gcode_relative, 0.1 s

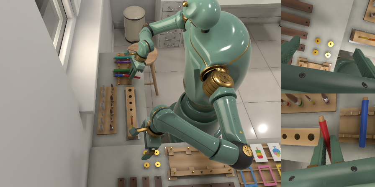R 479 -43 834, 44 24 -87, 23 -96 -15, 11. L 445 443 982, 30 0 -95, 1 -100 0, 110. Base. Camera 483 788 1809, -4 -58 -81, -100 7 0

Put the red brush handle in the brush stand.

T1 G91 G1 X-0.2 Y13.7 Z2.3 A1.4 B-3.7 C1.4 S0.0
